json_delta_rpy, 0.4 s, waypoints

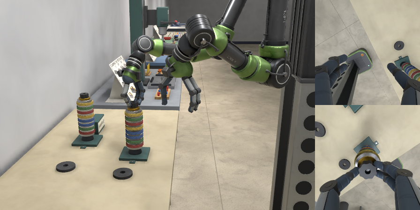R 577 45 240, -2 -1 -100, -55 -84 1, 31, tips 0 -25 145, 12 22 146, -12 23 146. L 381 357 331, 0 -1 -100, 84 -55 0, 90, tips 0 54 145, 12 -53 146, -12 -53 147. Base. Camera 355 1358 631, 9 -95 -29, -100 -9 -1

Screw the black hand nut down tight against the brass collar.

{"right": {"position": {"x": 0.2, "y": 0.4, "z": 0.1}, "rotation": {"roll": 0.5, "pitch": -0.8, "yaw": -17.8}, "grip": 0.26, "thumb": {"thumb_x": 0.0, "thumb_y": -1.7, "thumb_z": 0.1}, "index": {"index_x": 0.0, "index_y": 1.7, "index_z": 0.1}, "middle": {"middle_x": 0.0, "middle_y": 1.6, "middle_z": 0.0}}, "left": {"position": {"x": -0.4, "y": -0.5, "z": 0.3}, "thumb": {"thumb_x": 0.0, "thumb_y": -0.3, "thumb_z": 0.0}, "index": {"index_x": 0.0, "index_y": 0.3, "index_z": 0.0}, "middle": {"middle_x": 0.0, "middle_y": 0.3, "middle_z": 0.0}}, "base": {"forward": -0.1, "left": -0.1, "turn_left": 0.0}}
